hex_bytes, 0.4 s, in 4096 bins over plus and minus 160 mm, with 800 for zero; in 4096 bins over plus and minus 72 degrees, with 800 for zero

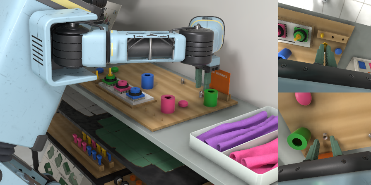R 231 556 1411, 0 100 0, -57 0 82, 31. L -166 482 1580, 0 100 0, -56 0 83, 6. Base. Camera 612, 0 38 92, 100 0 0

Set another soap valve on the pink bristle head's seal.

800800800800800800B8D7B034D746800800800FEE800800800
